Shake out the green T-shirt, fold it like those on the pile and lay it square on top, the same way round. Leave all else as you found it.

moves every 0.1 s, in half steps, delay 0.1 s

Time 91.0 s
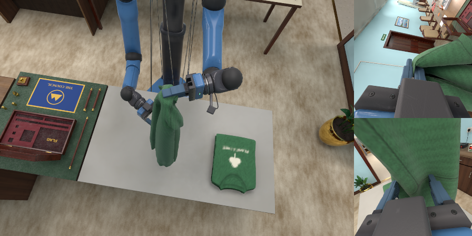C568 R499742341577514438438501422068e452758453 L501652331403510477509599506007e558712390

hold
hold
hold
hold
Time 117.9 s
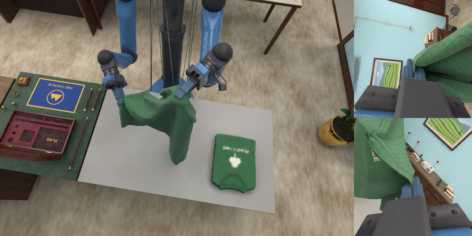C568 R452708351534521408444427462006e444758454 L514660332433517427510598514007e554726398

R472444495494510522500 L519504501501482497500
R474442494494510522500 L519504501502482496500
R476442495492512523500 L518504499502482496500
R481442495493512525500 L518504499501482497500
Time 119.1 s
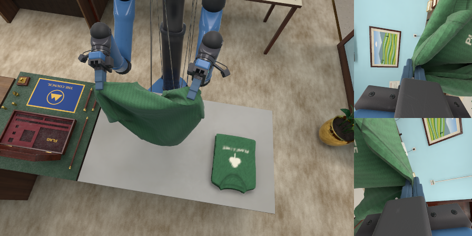C568 R441673347504525403484404475006e441737423 L525662332466524409508597522007e547727399

R495452496501506522500 L511500503502486496500
R496462498500504516500 L508500502501490497500
R499474498499502510500 L507500501502492499500
R500486500499502505500
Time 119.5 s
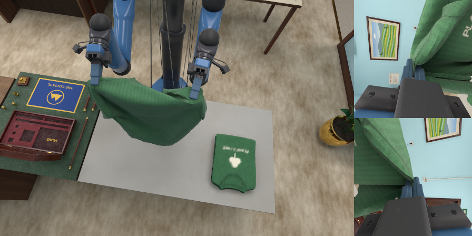C568 R440663346496526403498403475006e443727414 L527662333476526406507597525007e544726399

hold
R498498501500500500500
hold
hold
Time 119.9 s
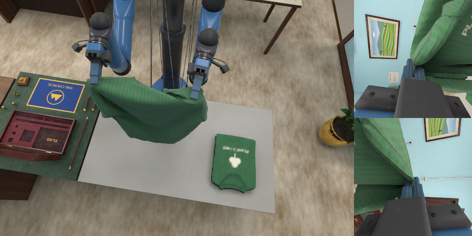C568 R440662346496525403499403475006e443726414 L527662333476526406507597525007e544726399

R501500502
hold
hold
hold
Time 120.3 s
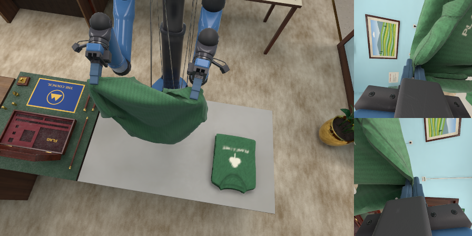C568 R440662346496525403499403475006e444726414 L527662333476526406507597525007e544726399

hold
hold
hold
hold
hold
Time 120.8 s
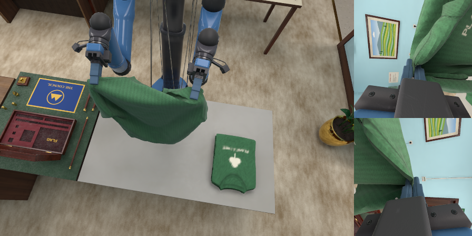C568 R440662346496525403499403475006e444726414 L527662333476526406507597525007e544726399

hold
hold
hold
hold
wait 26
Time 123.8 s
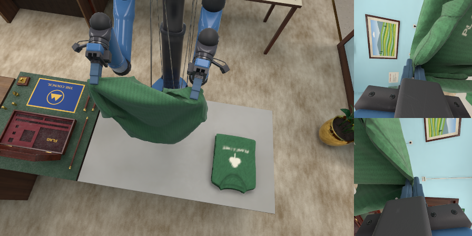C568 R440662346496526403499403474006e444726414 L527662333476526406507597525007e544726399

hold
hold
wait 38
R499504498502498499500 L499504498501502502500
R497510495505496497500 L500510496504504502500
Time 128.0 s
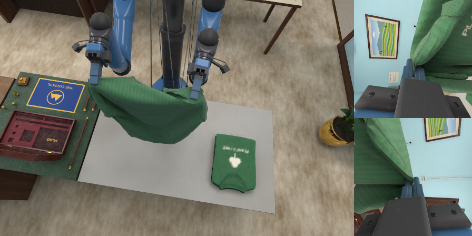C568 R440662346496526403499403474006e443726414 L527662333476526407507597525007e544726399

R496518489507492496500 L501518490508508502500
R496526484509490492500 L500524484511510503500
R495530482511488491500 L499530482514512504500
R496532481511486491500 L499532482514512504500
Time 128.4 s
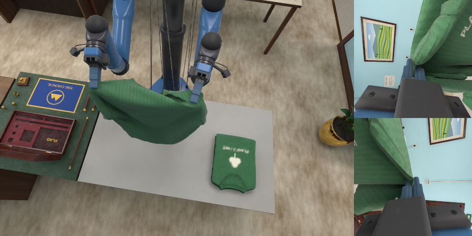C568 R439667343503532405496405468006e439727415 L527667330469532410506595531007e548727399

R495534482511488491500 L499532482515512505500
R495532482514488492500 L499532482515514505500
R496528484512488493500 L500530484512512505500
R495526487509488492500 L501526486511510503500
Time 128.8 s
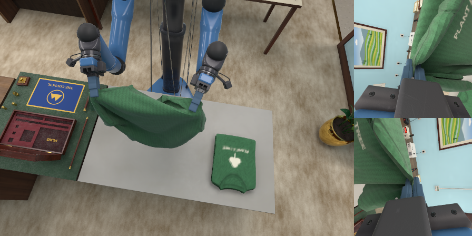C568 R438675338515540410494409459006e434727416 L527675325459540418506591541007e553727399

R497520490508492493500 L501518490509508504500
R497512495505494497500 L501512493506506503500
R499504498
hold
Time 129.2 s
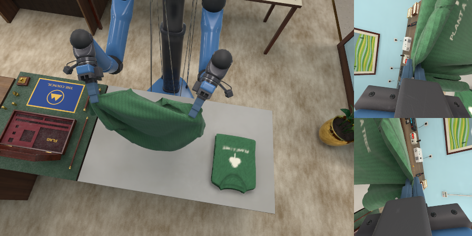C568 R437679336522544413494412454006e432727416 L527679323454544423506588546007e555727399

hold
hold
hold
R498500501
hold
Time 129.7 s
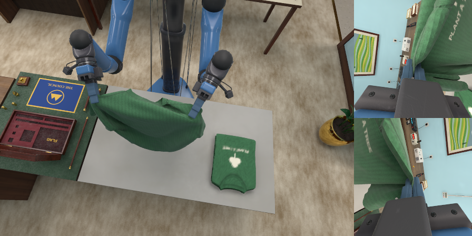C568 R437679336521544413494412454006e432727416 L527679323454544423506589546007e555727399

hold
hold
hold
hold
hold
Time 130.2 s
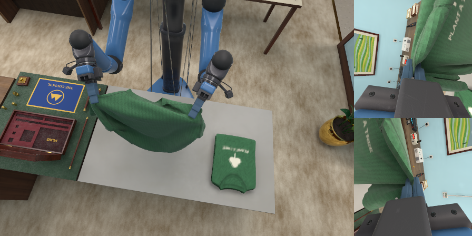C568 R437679336521544413494412454006e432727416 L527679323454544423506589546007e555727399

hold
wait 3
R501498502499500498500
hold
hold
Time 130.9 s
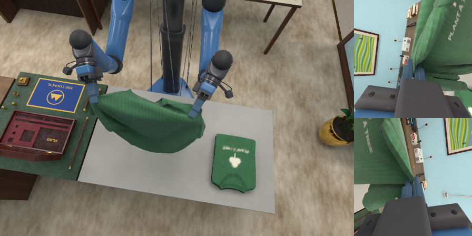C568 R437679336522544413493412454006e432727416 L527679323454544423506589546007e555727399

hold
hold
hold
hold
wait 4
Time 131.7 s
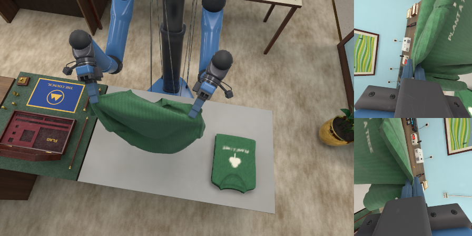C568 R437679336522544413493412454006e432727416 L527679323454544423506589546007e555727399

hold
hold
hold
hold
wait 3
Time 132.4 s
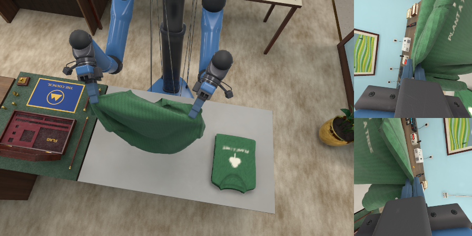C568 R437679336522544413493412454006e432727416 L527679323454544423506589546007e555727399

hold
hold
hold
hold
hold
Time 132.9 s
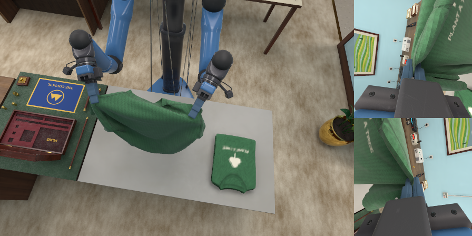C568 R437679336522544413493412454006e432727416 L527679323454544423506589546007e555727399

hold
hold
hold
hold
hold
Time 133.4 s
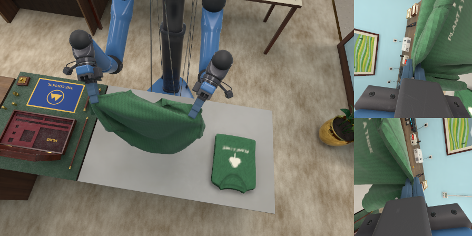C568 R437679336522544413493412454006e432727416 L527679323454544423506589546007e555727399

hold
hold
hold
hold
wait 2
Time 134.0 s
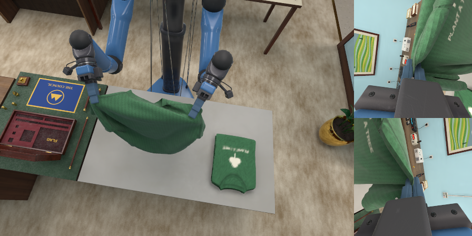C568 R437679336522544413493412454006e432727416 L527679323454544423506589546007e555727399

hold
hold
hold
hold
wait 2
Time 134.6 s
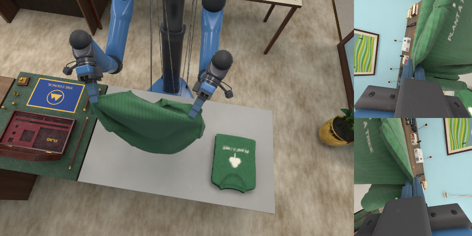C568 R437679336522544413493412454006e432727416 L527679323454544423506589546007e555727399

hold
hold
hold
hold
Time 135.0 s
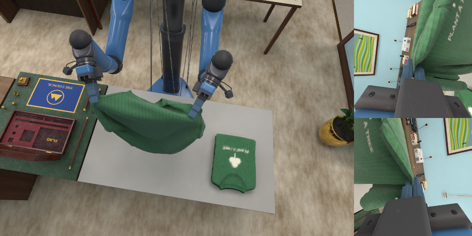C568 R437679336522544413493411454006e432727416 L527679323454544423506589546007e555727399

R497498502 L504500500
R491486496 L506488494
R488426459 L500426459
R487360420 L490360421
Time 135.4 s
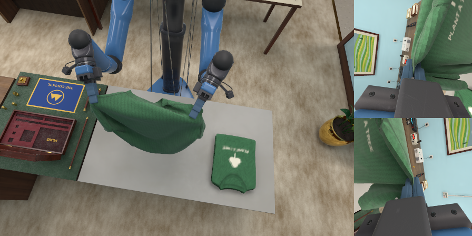C568 R436676334522544413493412453006e431720412 L527676321454544423506588546007e555720394

R489370428 L488370426
R495438466 L494438465
R503524517 L503524517
R509606568 L512604569
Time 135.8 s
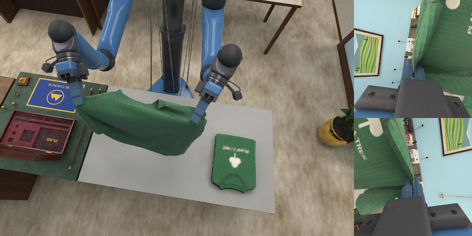C568 R434657322522544413493412453006e430707405 L525657309454544423507588547007e554706387

R512642590 L515642591
R510594561 L510594561
R503518514 L502518515
R494432457 L494432457
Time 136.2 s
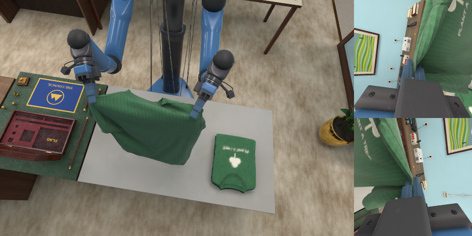C568 R436678336522543413493411454006e431727416 L528678323454543422506589546007e556727398

R487368413 L487366413
R488374422 L488374422
R495438466 L495438466
R503522521 L503522521
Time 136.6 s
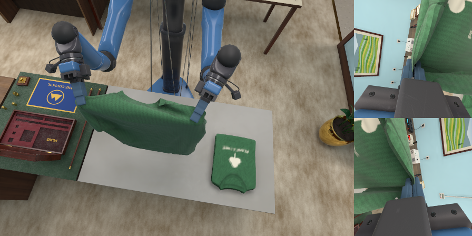C568 R434656322522545413493412453006e429703404 L525656308454544423507588547007e554703386

R509604573 L511604572
R513640592 L516640592
R510594561 L510594561
R502520512 L500520512
